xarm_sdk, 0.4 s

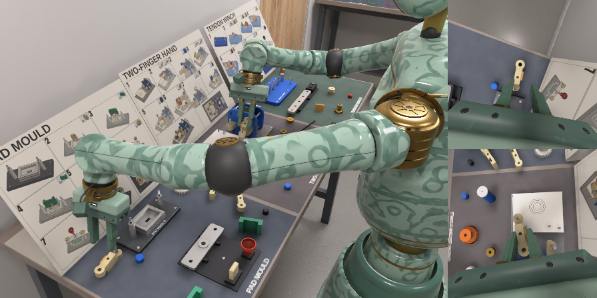R 526 -34 886, -9 43 -90, 98 21 0, 19. L 589 522 869, -2 21 -98, 99 11 1, 34. Base. Camera 70 906 1539, 40 -71 -58, -87 -49 0
right.set_servo_cartesian([525.8, -34.5, 885.8, -179.9, -25.9, 102.1])
right.set_gripper_position(149)
left.set_servo_cartesian([588.8, 522.3, 868.7, 179.7, -12.4, 96.5])
left.set_gripper_position(261)
base.move(0.0, 0.0, 0.0)

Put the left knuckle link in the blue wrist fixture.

right.set_servo_cartesian([525.2, -34.4, 872.2, -179.7, -25.9, 102.0])
right.set_gripper_position(0)
left.set_servo_cartesian([588.8, 522.1, 868.8, 179.7, -12.4, 96.5])
